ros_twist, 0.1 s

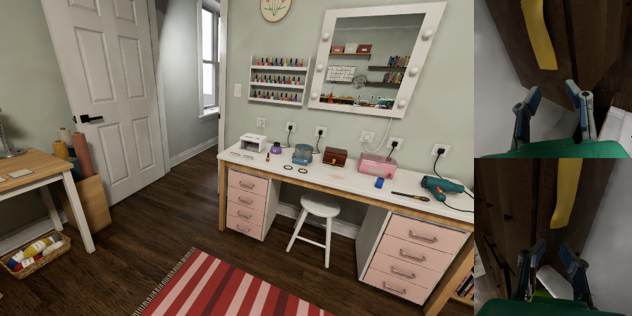R 543 -19 1047, 72 0 -70, 70 -6 72, 26. L 545 165 1051, 70 1 -71, -71 -1 -70, 44. Base. Camera 2959 -289 1353, -82 -41 -40, -46 89 5

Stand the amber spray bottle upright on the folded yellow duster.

right_twist: {linear: {x: -0.103, y: -0.189, z: -0.001}, angular: {x: 0.41, y: -0.10, z: -0.80}}
right_gripper: {position: 0.066}
left_twist: {linear: {x: -0.030, y: 0.179, z: 0.041}, angular: {x: 0.00, y: 0.00, z: 0.00}}
left_gripper: {position: 0.084}
cmd_vel: {linear: {x: 0.000, y: 0.000}, angular: {z: 0.00}}
